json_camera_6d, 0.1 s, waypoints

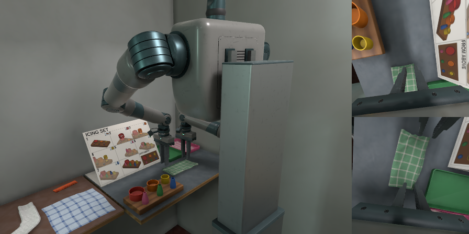R 63 246 1450, 2 96 26, -75 -16 64, 26. L -65 261 1339, 2 96 27, -68 -19 71, 26. Base. Camera 658, -2 -97 -26
{"right": {"position": [0.063, 0.246, 1.450], "rotation": [-0.658, 0.208, -0.724, -0.753, -0.162, 0.638], "gripper": 0.026}, "left": {"position": [-0.065, 0.261, 1.339], "rotation": [-0.738, 0.191, -0.648, -0.675, -0.185, 0.714], "gripper": 0.026}, "base": [0.000, 0.000, 0.000]}

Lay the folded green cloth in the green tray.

{"right": {"position": [0.052, 0.235, 1.431], "rotation": [-0.502, 0.234, -0.833, -0.865, -0.119, 0.488], "gripper": 0.026}, "left": {"position": [-0.096, 0.236, 1.281], "rotation": [-0.737, 0.188, -0.649, -0.676, -0.186, 0.713], "gripper": 0.026}, "base": [0.000, 0.000, 0.000]}
